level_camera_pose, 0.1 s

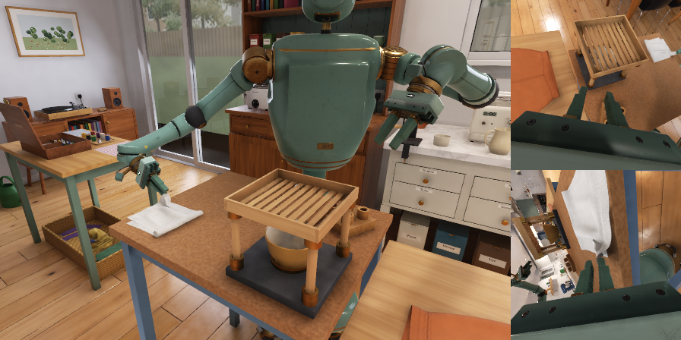R -322 442 948, 70 50 -51, -41 87 29, 11. L 297 188 660, -58 77 -26, -42 0 91, 34. Base. Camera 1334, 0 36 93, 100 1 0
R419610487570550449459587529011 L574547415442577474458500591034 B500500500

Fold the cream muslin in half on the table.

R418607486566558452452581534011
